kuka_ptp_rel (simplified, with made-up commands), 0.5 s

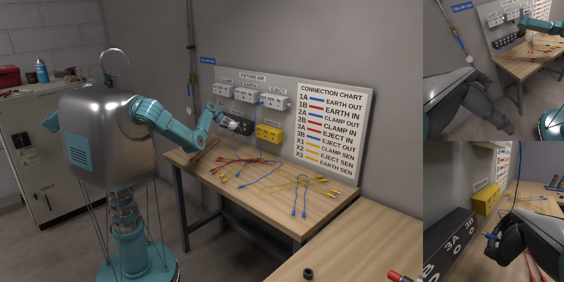R joints 46 9 -21 78 -25 -99 124, 635 -312 128, 61 -7 -79, -22 -97 -8, 2, tips 18 34 106, 19 57 108, 7 45 63. L joints -20 54 49 128 101 -86 1, 307 350 230, -18 -38 -91, -91 42 0, 96, tips 15 12 123, 21 -106 124, 4 -106 125. Torso joints 317. Base. Camera -716 -1128 790, 73 55 -41, 58 -81 -6

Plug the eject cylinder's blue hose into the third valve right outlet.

R: PTP_REL {A1 1.53, A2 -0.99, A3 0.28, A4 -3.51, A5 -0.30, A6 -0.72, A7 0.51}
R: GRIP(0.0)
R: SET_thumb({thumb_x 0.5, thumb_y -1.0, thumb_z 1.0})
L: PTP_REL {A1 0.01, A2 0.02, A3 -0.04, A4 -0.07, A5 0.00, A6 0.01, A7 -0.04}
